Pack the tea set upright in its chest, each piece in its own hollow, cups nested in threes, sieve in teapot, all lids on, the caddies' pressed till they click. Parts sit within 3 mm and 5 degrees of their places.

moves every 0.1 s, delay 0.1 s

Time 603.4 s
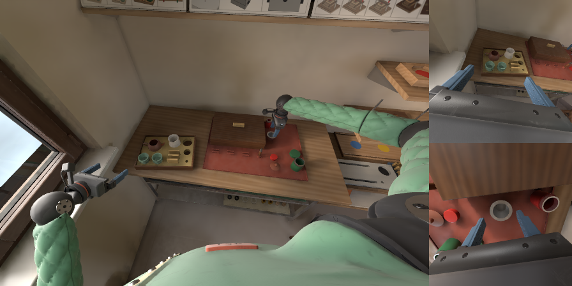C553 R591697425499600500501500600067e656596326 L402646334519549585598501478110e417676178 E487552

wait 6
R499499499
R499507500
R499516500499500499500
R499521500
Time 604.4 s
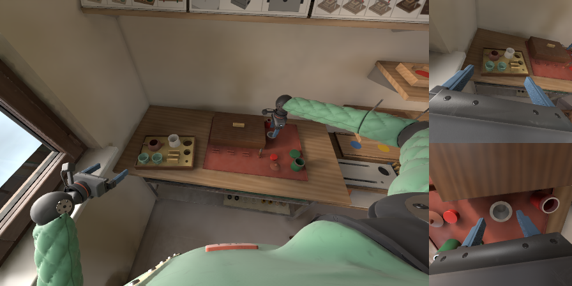C553 R591698425499600500501500600067e656597327 L402646334519549585598501478110e417676178 E487552

R499519500
R500512500
hold
hold
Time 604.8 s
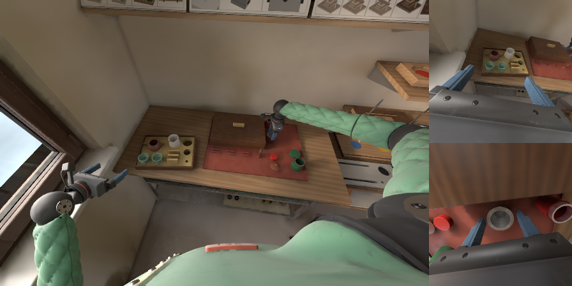C553 R590706425500600499501501600067e652601327 L402646334519549585598501478110e417676178 E487552

R500498498
hold
hold
hold
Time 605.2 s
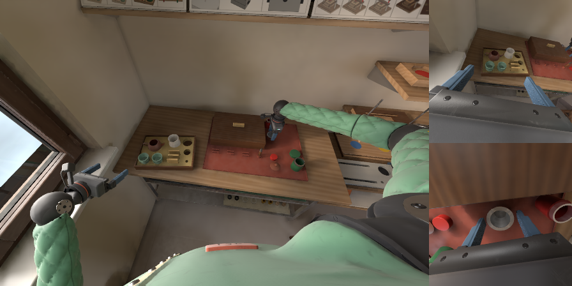C553 R591706425500600499501501600067e653601328 L402646334519549585598501478110e417676178 E487552

hold
hold
R500498498500500500497
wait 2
R499498499501500500497
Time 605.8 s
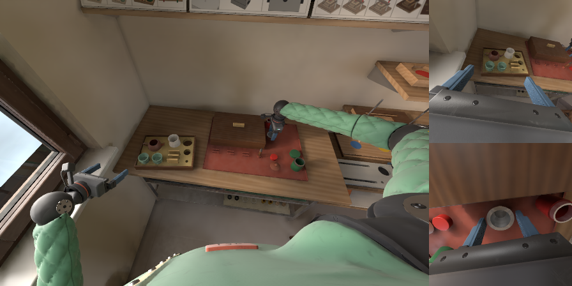C553 R591706425500600499501501600064e653601327 L402646334519549585598501478110e417676178 E487552

hold
R499498499500500500497
hold
R499498499500500500497
